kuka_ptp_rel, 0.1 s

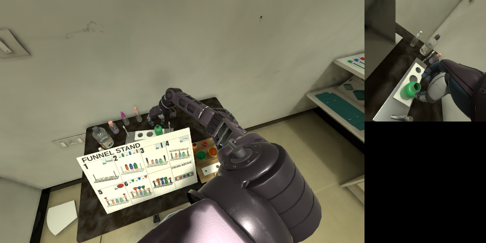R joints 33 39 -27 65 76 -64 -55, 536 -266 132, -1 2 -100, 64 77 1, 36, tips 13 15 105, 20 64 105, 5 64 105, -8 34 55, -18 32 50. Torso joints 780. Base. Head -42 52. Camera 107 -53 744, 45 -41 -79, -68 -74 0

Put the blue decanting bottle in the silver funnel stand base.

PTP_REL {A1 -2.14, A2 3.37, A3 1.57, A4 4.17, A5 1.58, A6 -0.98, A7 0.64}
GRIP(36.4)
